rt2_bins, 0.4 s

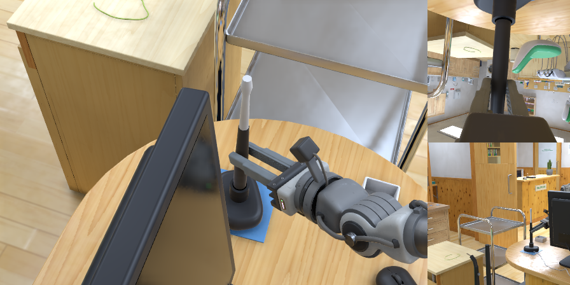R 422 521 152, 88 24 -40, -26 97 2, 19. Camera -15 782 877, 53 -25 -81, -43 -90 0

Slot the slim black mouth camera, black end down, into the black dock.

0 129 128 121 128 128 128 255
